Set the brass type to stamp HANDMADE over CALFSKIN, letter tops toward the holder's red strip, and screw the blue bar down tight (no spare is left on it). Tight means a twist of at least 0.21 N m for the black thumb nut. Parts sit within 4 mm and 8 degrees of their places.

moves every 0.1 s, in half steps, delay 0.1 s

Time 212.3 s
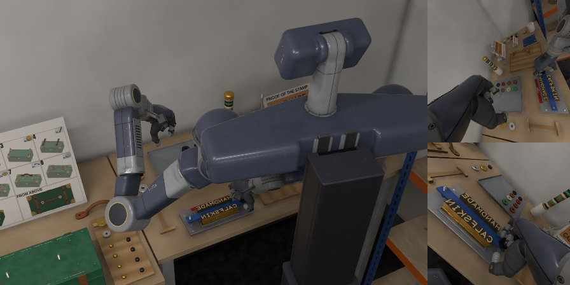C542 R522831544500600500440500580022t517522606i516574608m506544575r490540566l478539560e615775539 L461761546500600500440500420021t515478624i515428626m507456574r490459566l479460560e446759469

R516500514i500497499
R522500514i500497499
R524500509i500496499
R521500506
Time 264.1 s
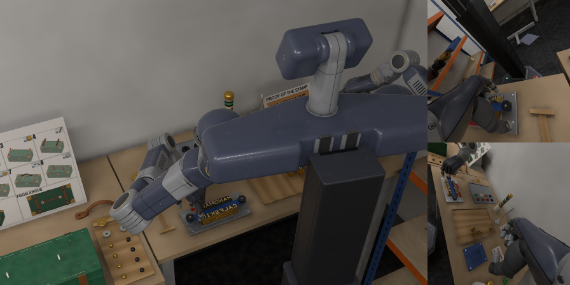C542 R607761584500600500409500541020t517522606i517571607m506544575r490540566l478539560e674737517 L480822527502600499418502558045t515495624i515414625m506457574r490460566l478461560e448762473

L500504500499480497500t500489500i500512500
L500504500499480497500t500490500i500505500
L501508498499484497500t500497500
L501516498t500499500i500505500m500500499l501500499
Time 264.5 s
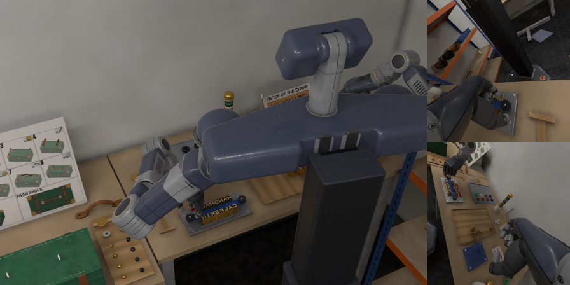C542 R607761584500600500409500541020t517522606i517571607m506544575r490540566l478539560e674737517 L480823527503600498411504545025t515481624i515426625m507457574r490460566l478461560e449763470

L501520498t500499500i500502500m500499500l501500500
L501520498t500498500i500502500
L501512498t501492499i501506499m500500498r500500498l500499498
Lt500498500i500502500m499500500r500500501l500499500
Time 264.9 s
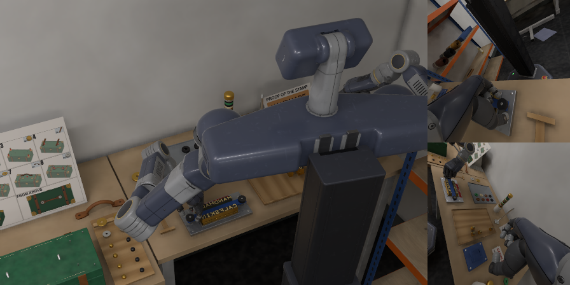C542 R607761584500600500409500541020t517522606i517571607m506544575r490540566l478539560e674737517 L480827527504600498410505543023t515480624i515428625m507456574r490460566l479461560e451765469

Lt500495499i500506499m500500499r500500499l500500499
Lt499502500i499496500m500500502r500500501l500500501
Lt500501500i500499500m500500501
Lt500497501i500502501
Li500503501
Li500504500
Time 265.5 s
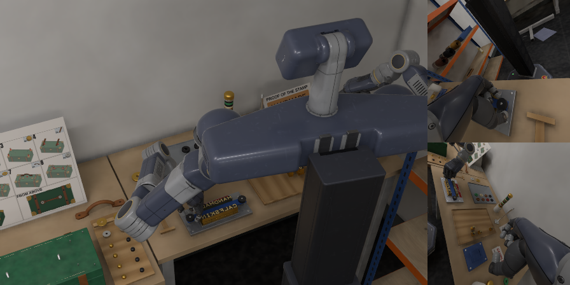C542 R607761584500600500409500541020t517522606i517571607m506544575r490540566l478539560e674737517 L480827527504600498410504544019t515477624i515430625m506456574r490460566l478461559e451765469

Lt500494500i500506500
Lt500499500
Lt501491498i501508498
Lt502477492i503521492m500500497r500500498l501500498
Lt504465485i506532485r500500497
Lt504463483i506535483m500500497l501500497
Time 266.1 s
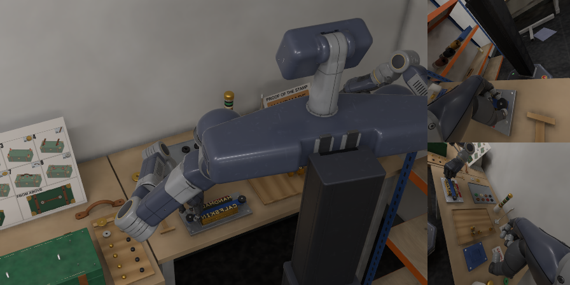C542 R607762584500600500409500541020t517522606i517571607m506544575r490540566l478539560e674737517 L480827527504600498410504544011t515472624i515435625m506456573r490460565l479461558e451765469

Lt505462482i507537481m500500497r500500497
Lt506460480i508539479m500500497r500500497l501500498
Lm500500497l500500498
L499498496499514502500t507461481m500500497r500500497l500500498
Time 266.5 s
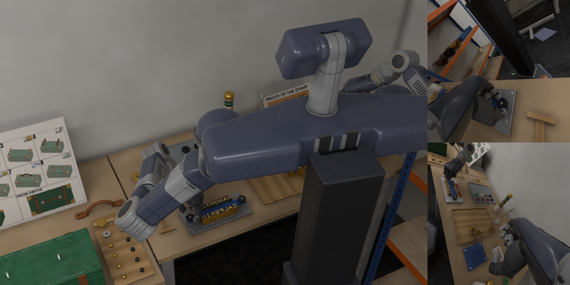C542 R607762584500600500409500541020t517522606i517571607m506544575r490540566l478539560e674737517 L480827528504600498410504544009t513470624i516435625m506456569r490460561l479461556e451765470

L501500498500536500500m500500497l500500498
L501500498500550500500
L499500496500552500500m500500497r500499498l500499498
L499500496500540500500
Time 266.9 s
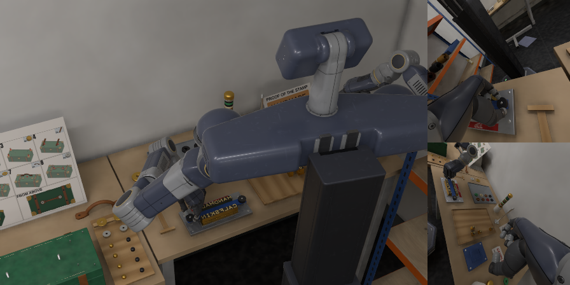C542 R607762584500600500409500541020t517522606i517571607m506544575r490540566l478539560e674737517 L480827528503600497425504566009t515470624i515435625m506456566r490460559l479460553e449763476

hold
Lm500499498r500499498l500499499
hold
hold
L497500497500514500500r500498499l500499499
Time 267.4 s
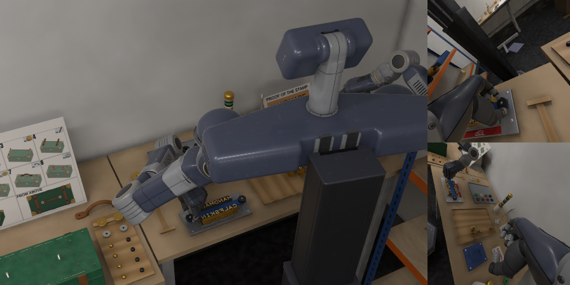C542 R607762584500600500409500541020t517522606i517571607m506544575r490540566l478539560e674737517 L481827528503600497434504575010t515470624i515435625m506455563r490458556l478459552e448761480

L498500495500536500500e487478536
L499500496500550500500e478460554
L497500497500552500500
L497498497500540500500
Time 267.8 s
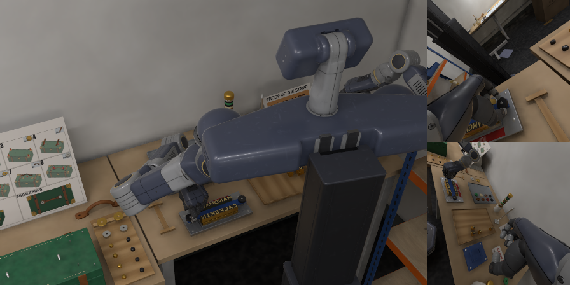C542 R607761584500600500409500541020t517522606i517571607m506544575r490540566l478539560e674737517 L481827527502600496452504588010t515470624i515435625m506455562r490457556l478458551e445757487

hold
hold
L497500497500504500500e495490509
L497500497500522500500e490472533
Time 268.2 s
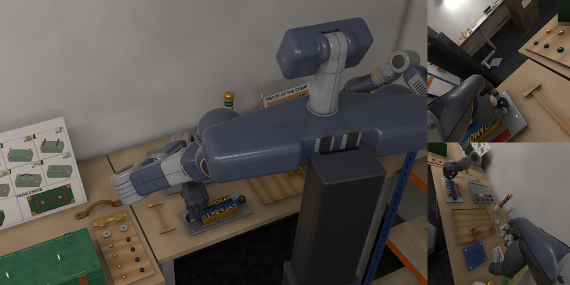C542 R607762584500600500409500541020t517522606i517571607m506544575r490540566l478539560e674737517 L481827527501600496469504595010t516470624i515435625m506455562r490457556l478458551e445755491

L497498497499542502500e492466546
L497498497500552500500
L495500496500550500500
L495500496500532500500
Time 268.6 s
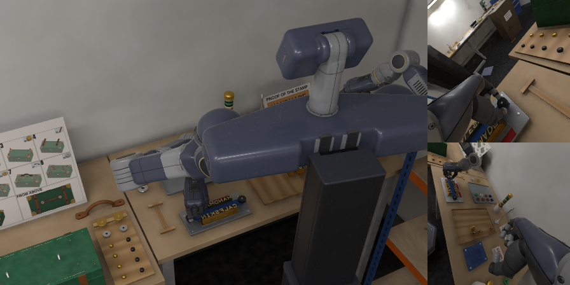C542 R607762584500600500409500541020t517522606i517571607m506544575r490540566l478539560e674737517 L481827527500600496494504600010t516470624i515435625m506455562r490457556l478458551e444750499

L494498498
hold
hold
L499500497500500500500
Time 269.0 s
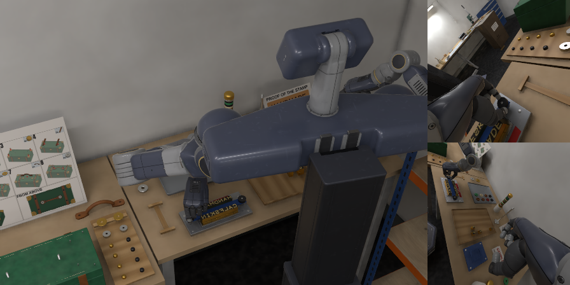C542 R607762584500600500409500541020t517522606i517571607m506544575r490540566l478539560e674737517 L481827527500600496508504600010t517470624i515435625m506455562r490457556l478458551e444749501

Lt502461481
hold
hold
L499500497
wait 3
Lt500472489i505529488
Lt500491498i502509498
Lt500501500i500499500
Lt500502500i499498500
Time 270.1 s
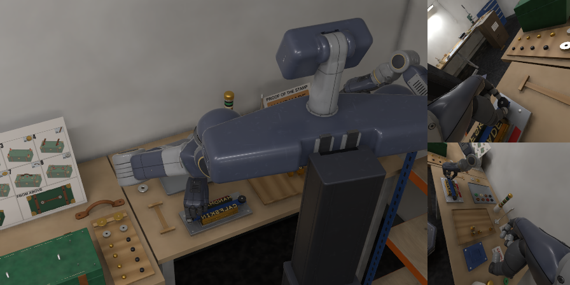C542 R607762584500600500409500541020t517522606i517571607m506544575r490540566l478539560e674737517 L481827527500600496508504600011t517470624i516435626m506455562r490457556l478458551e444749501

Lt500503500i499497500
Lt500504500i500496500m500500501
Lt499508500i500493500m500501505r500501502l500501501
Lt498506500i500496500m500502507r500502506l500501504
